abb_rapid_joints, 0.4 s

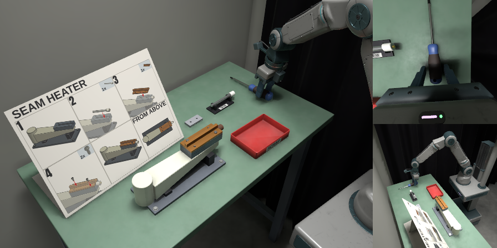R joints 3 29 -9 102 11 40 -24, 594 -84 27, 17 2 -99, 10 -100 0, 46. Torso joints 430. Camera -62 712 730, 62 -43 -66, -57 -82 -1
MoveAbsJ [2.7,28.6,-9.4,102.4,11.2,40.4,-24.3], vmax, fine, tool0;
g_MoveTo 45.6;
Set_torso [430.0];

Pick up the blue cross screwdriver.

MoveAbsJ [2.9,29.4,-9.3,103.0,11.5,38.9,-24.4], vmax, fine, tool0;
